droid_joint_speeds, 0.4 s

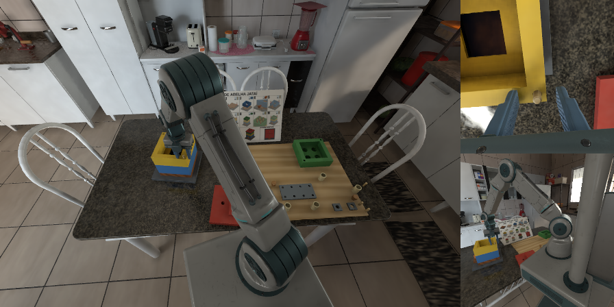R joints -20 39 -4 101 4 41 38, 559 155 186, -1 0 -100, -41 -91 0, 44. Torso joints 591. Base. Camera -4 125 837, 60 -21 -77, -33 -95 0

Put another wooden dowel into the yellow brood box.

[0.00, -0.07, -0.01, 0.00, -0.01, 0.06, 0.00, 0.60, 0.000, 0.000, 0.000, 0.000]
